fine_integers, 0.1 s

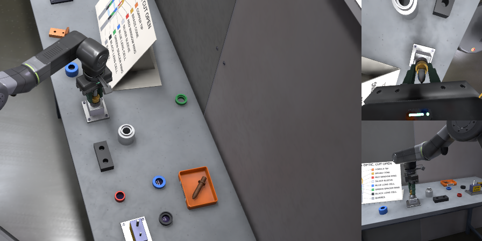R 576 383 89, 0 0 -100, -88 -47 1, 30. Camera 510 -647 1582, 19 51 -84, 98 -18 12
57571,38318,8861,26905,-16124,-29,3035

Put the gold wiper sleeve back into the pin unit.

57506,38294,8745,26911,-16121,-46,16
